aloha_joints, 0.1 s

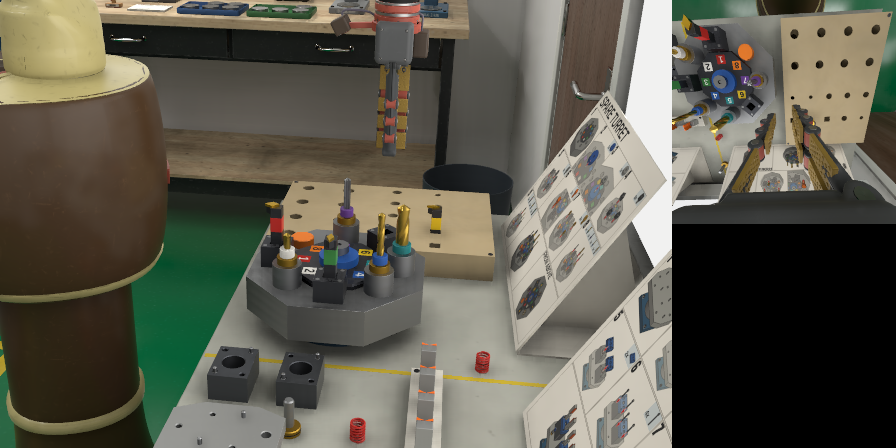R joints 31 17 34 88 -1 41 -8, 517 -295 182, -1 0 -100, 39 92 -1, 26. Torso joints 388. Base. Camera 119 -1421 572, 25 88 -41, 97 -26 2
[0.543, 0.288, 0.598, 1.545, -0.010, 0.710, -0.135, 0.20, 0.388, 0.000, 0.000, 0.000]

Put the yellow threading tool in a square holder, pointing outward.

[0.458, 0.416, 0.579, 1.426, 0.005, 0.713, -0.061, 0.20, 0.388, 0.000, 0.000, 0.000]
